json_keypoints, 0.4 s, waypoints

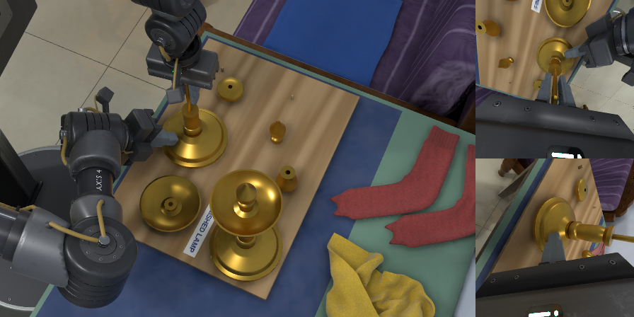R 400 72 829, 51 51 -69, 50 48 72, 0. L 436 104 956, 1 0 -100, -100 0 -1, 15. Camera 710 -479 1983, -13 42 -90, 96 28 -1
{"right": {"points": [338.4, 11.2, 912.2, 394.9, 67.3, 821.8, 404.8, 77.0, 836.2]}, "left": {"points": [434.2, 104.1, 1076.3, 418.4, 104.5, 956.1, 453.2, 104.3, 956.6]}}

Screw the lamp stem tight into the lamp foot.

{"right": {"points": [340.1, 12.0, 908.5, 394.8, 66.6, 816.2, 404.8, 76.8, 830.3]}, "left": {"points": [434.7, 104.2, 1075.8, 421.5, 95.8, 955.5, 451.6, 113.3, 956.0]}}
